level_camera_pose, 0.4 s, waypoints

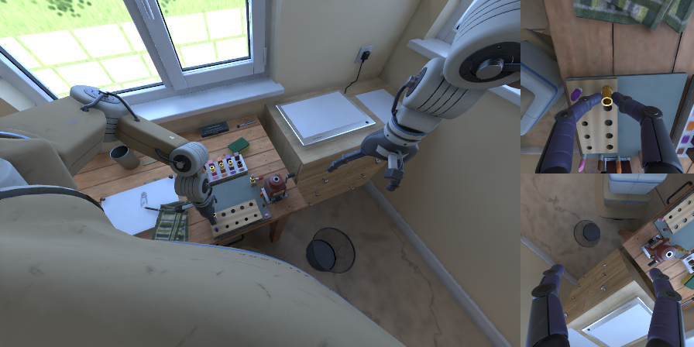R 255 377 229, 0 100 0, -93 0 37, 126, tips 0 -74 146, 0 74 147. L -175 628 216, 0 100 0, -37 0 93, 11, tips 0 14 146, 0 -14 147. Base. Camera 675, 0 84 54, 100 0 0
R564594307500600500407500537126t500500500i500500500 L456657304500600500463500593011t500500500i500500500 B500500500

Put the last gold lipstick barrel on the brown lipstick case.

L455657304500600500463500593000t500495498i500507498
